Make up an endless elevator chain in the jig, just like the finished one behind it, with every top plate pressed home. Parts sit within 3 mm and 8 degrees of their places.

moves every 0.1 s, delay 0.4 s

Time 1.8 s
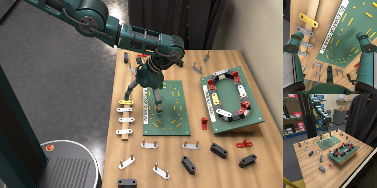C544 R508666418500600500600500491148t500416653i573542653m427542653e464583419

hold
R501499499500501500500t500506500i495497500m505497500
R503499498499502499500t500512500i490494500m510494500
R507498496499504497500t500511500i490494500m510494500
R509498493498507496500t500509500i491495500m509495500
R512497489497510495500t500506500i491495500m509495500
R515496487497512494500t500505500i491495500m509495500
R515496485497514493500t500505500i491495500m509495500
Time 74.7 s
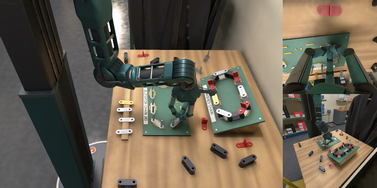C544 R538673405494599491443489418000t500493651i508505652m492505652e473634420

R500502500i470485475m530485475
Ri470485475m530485475
R500501500i470485475m530485475
Ri470485475m530485475
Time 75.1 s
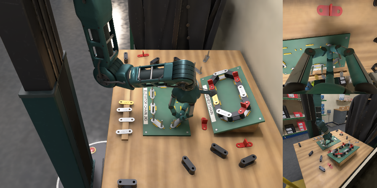C544 R538674405494599491443489418000t500493651i508505652m492505652e473634420

Ri470485475m530485475
Ri470485475m530485475
Ri470485475m530485475
Ri470485475m530485475
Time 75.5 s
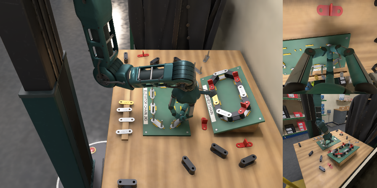C544 R538675405494599491443489418000t500493651i508505652m492505651e473634420

Rt500513492i479490485m521490485
Rt500503498i494497497m505497497
Rt500499500i501500500m499500500
Rt500499500
Rt500498500i501501500m499501500
Rt500498500i502501500m499501500
Rt500492500i506504499m494503499
Rt500492501i506504500m493504500
Rm495503500
Rt500497501
hold
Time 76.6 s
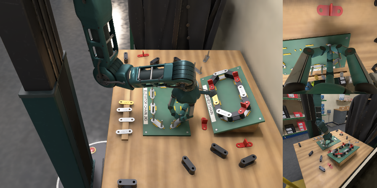C544 R538675405494599491443489418007t500489651i511506652m489506652e473634420

hold
R500497500
R500493500
R500487500
R500482500
R500478505500499500500
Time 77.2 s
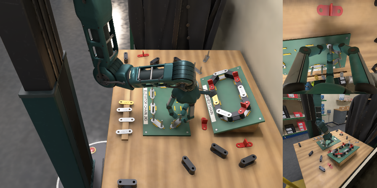C544 R538675405494599491443489418021t500481652i516509652m484509652e473634420

R502477512500498500500
R506484524500496501500
R510492535501494501500
R512498540501492500500
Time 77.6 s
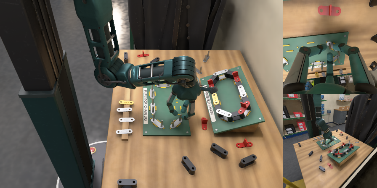C544 R538670405494599491443489418021t500481652i516510652m484509652e474634420

R512500540501491499500
R512501540501490499500
R512501540501489500500
R512501540501488500500
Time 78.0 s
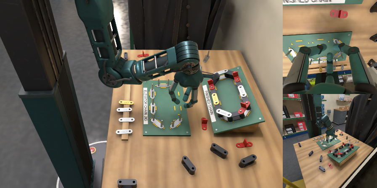C544 R540663415494599491448489415021t500481652i516510652m484509652e478634420

R512500539502488500500
R512499540502488500500
R512499540502488499500
R512499540501488499500
